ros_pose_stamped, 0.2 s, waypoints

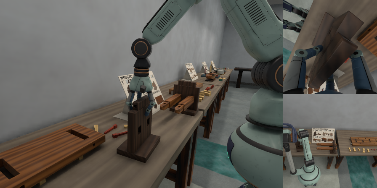R 412 159 165, 0 0 -100, 99 12 0, 37, tips 0 -30 148, 22 13 147, -21 13 147. Base. Camera 82 691 399, 51 -83 -25, -85 -53 4
pose: {position: {x: 0.4119, y: 0.1594, z: 0.1650}, orientation: {x: 0.662, y: 0.749, z: 0.000, w: 0.001}}
gripper: {position: 0.0375}
thumb: {thumb_x: 0.0000, thumb_y: -0.0296, thumb_z: 0.1483}
index: {index_x: 0.0216, index_y: 0.0132, index_z: 0.1471}
middle: {middle_x: -0.0214, middle_y: 0.0134, middle_z: 0.1473}
base: {forward: 0.0000, left: 0.0000, turn_left: 0.000}

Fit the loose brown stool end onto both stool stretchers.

pose: {position: {x: 0.4136, y: 0.1597, z: 0.1643}, orientation: {x: 0.662, y: 0.749, z: 0.000, w: 0.002}}
gripper: {position: 0.0158}
thumb: {thumb_x: 0.0000, thumb_y: -0.0126, thumb_z: 0.1403}
index: {index_x: 0.0076, index_y: 0.0042, index_z: 0.1381}
middle: {middle_x: -0.0074, middle_y: 0.0044, middle_z: 0.1383}
base: {forward: 0.0002, left: 0.0001, turn_left: 0.000}
